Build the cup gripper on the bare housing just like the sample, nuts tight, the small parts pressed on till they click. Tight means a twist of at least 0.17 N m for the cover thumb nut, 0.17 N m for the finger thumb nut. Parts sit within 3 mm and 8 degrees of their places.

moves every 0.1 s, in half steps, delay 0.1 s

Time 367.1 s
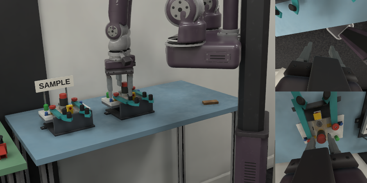C516 R476605635500600500413500450043e493480632 L475593550500600500599500517060e492468543

R503462500
R527446515500506500500
R557442537500512500516
R582450554500518500500
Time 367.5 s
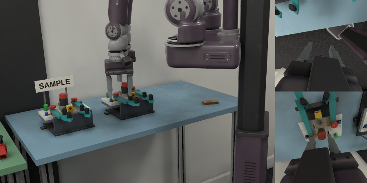C516 R479597637500600500412500452043e500471634 L475594550500600500599500517060e492468543

R598462566500524500500
R605474570500526497500
R608482570500526497500
R605492568500524497500
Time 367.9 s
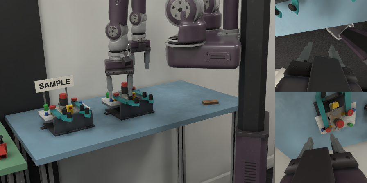C516 R496590649499600500406500465059e509465643 L475593550500600500599500517060e492469543

R595500563500522500500
R568508548500518500500
R541514532501512499500
R518510518
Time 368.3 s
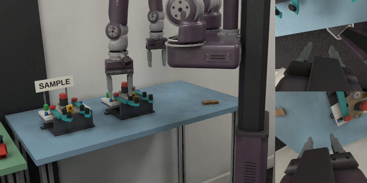C516 R516591661499600499402499481059e521465659 L476593550500600500599500517060e492469543

R506504506501502499500
hold
hold
R503498497
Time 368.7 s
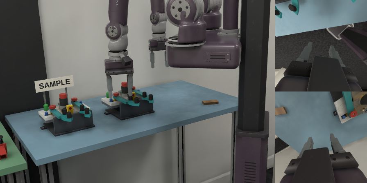C516 R517593663500600500401500483059e521466660 L475594550500600500599500517060e492469543

hold
hold
hold
hold
